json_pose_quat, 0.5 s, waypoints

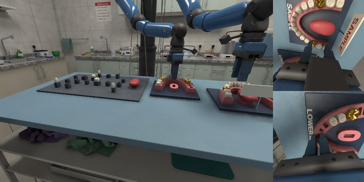R 435 233 959, 0 0 -100, 98 20 0, 13. L 602 462 1017, 0 0 -100, 100 0 0, 37. Base. Camera 1149 183 1151, -90 -21 -38, -22 97 0
{"right": {"position": [0.435, 0.233, 0.959], "rotation": [0.001, 0.633, 0.774, 0.001], "gripper": 0.013}, "left": {"position": [0.602, 0.462, 1.017], "rotation": [0.001, -0.708, -0.706, 0.000], "gripper": 0.037}, "base": [0.000, 0.000, 0.000]}

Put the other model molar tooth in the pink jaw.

{"right": {"position": [0.435, 0.233, 0.960], "rotation": [0.001, 0.633, 0.775, 0.002], "gripper": 0.028}, "left": {"position": [0.603, 0.462, 1.017]}}
